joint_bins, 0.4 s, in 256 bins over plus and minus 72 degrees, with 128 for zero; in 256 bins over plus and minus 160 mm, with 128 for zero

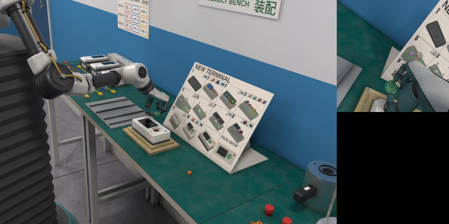R joints -4 31 90 11 -53 34, 422 -465 60, 0 0 -100, 89 -45 1, 17, tips 17 24 107, 17 67 108, 6 44 63, -10 42 56, -22 42 51. Torso joints 458. Base. Camera -566 -1193 625, 75 51 -41, 58 -81 5

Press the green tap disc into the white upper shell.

90 164 139 136 149 166 3 128 128 128 128 128 128 128 128 128 128 128 128 128 128 128 128 128 128 128
